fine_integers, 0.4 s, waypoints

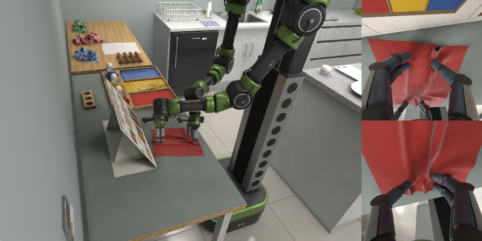R 385 69 827, -1 -2 -100, -20 -98 2, 41, tips 0 -30 145, 12 28 146, -12 29 146. L 548 20 827, 0 2 -100, -22 -97 -2, 40, tips 0 27 145, 12 -29 146, -12 -30 146. Base. Camera 867 969 1685, -33 -73 -60, -93 36 8
38507,6944,82665,31031,-3096,-152,4103,0,-2960,14487,1152,2846,14619,-1151,2860,14600,54758,1986,82745,-31033,3509,83,3966,0,2716,14473,1151,-2870,14599,-1152,-3049,14597,0,0,0

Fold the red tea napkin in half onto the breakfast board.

38231,8131,84528,31158,-2638,-130,7008,0,-4372,14545,1152,4270,14662,-1151,4251,14642,54479,2245,84663,-31106,3542,47,7009,0,4414,14542,1151,-4308,14668,-1151,-4259,14659,-9,57,4
